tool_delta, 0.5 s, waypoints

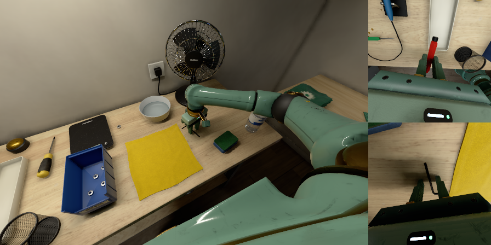R 45 542 413, 0 100 0, -77 0 -64, 30. L -603 396 -11, 0 100 0, 96 0 29, 15. Base. Head -25 50. Camera 559, 0 77 64, 100 0 0

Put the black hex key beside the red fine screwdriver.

R499501506501501500500 L500500500500500500495 B500500500
